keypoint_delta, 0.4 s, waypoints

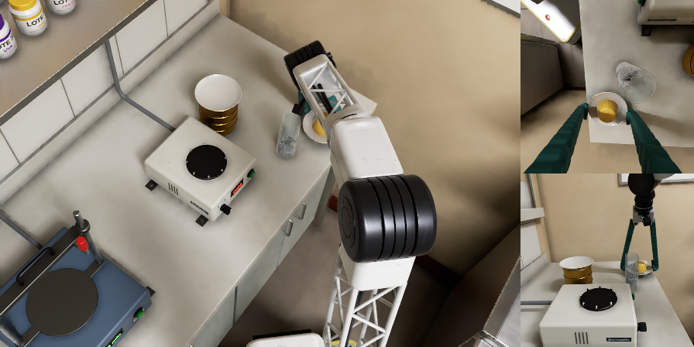R 279 1322 986, 27 91 30, -75 0 66, 125. Camera 2250, 5 85 52, 100 -6 0

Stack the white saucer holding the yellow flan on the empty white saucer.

R457360507486499546482500477
